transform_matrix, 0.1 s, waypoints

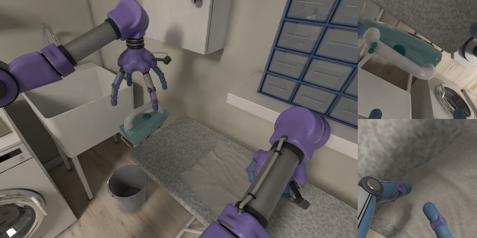R 662 -558 935, 5 -1 -100, 28 96 0, 33, tips 0 -26 179, 144 0 159, 0 27 179, -146 0 157. L 738 -30 1090, 0 0 -100, -43 -90 0, 195, tips 0 110 179, 110 0 179, 0 -110 179, -110 0 179. Camera 244 -458 1463, 70 36 -61, 48 -88 3
right matrix: -0.957 0.284 0.053 0.662 0.284 0.959 -0.012 -0.558 -0.054 0.004 -0.999 0.935; gripper: 0.033; thumb: 0.000 -0.026 0.179; index: 0.144 0.000 0.159; middle: 0.000 0.027 0.179; ring: -0.146 0.000 0.157
left matrix: 0.905 -0.426 -0.002 0.738 -0.426 -0.905 -0.002 -0.030 -0.001 0.003 -1.000 1.090; gripper: 0.195; thumb: 0.000 0.110 0.179; index: 0.110 0.000 0.179; middle: 0.000 -0.110 0.179; ring: -0.110 0.000 0.179

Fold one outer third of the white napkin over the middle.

right matrix: -0.956 0.293 0.028 0.662 0.293 0.956 -0.006 -0.559 -0.028 0.003 -1.000 0.911; gripper: 0.034; index: 0.146 0.000 0.158
left matrix: 0.904 -0.426 -0.003 0.738 -0.426 -0.904 -0.002 -0.030 -0.001 0.003 -1.000 1.090
